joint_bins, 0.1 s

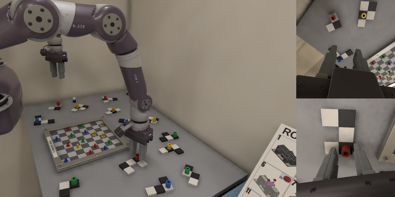R joints 1 60 20 81 0 19 -21, 485 -198 30, 0 0 -100, -34 94 0, 34. L joints 30 15 30 113 0 22 4, 333 348 202, 0 0 -100, 57 -82 0, 36. Torso joints 820. Base. Camera 132 -739 533, 53 75 -39, 83 -55 7

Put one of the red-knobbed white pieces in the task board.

128 129 128 127 128 127 128 92 128 128 128 128 128 128 128 98 128 128 128 128
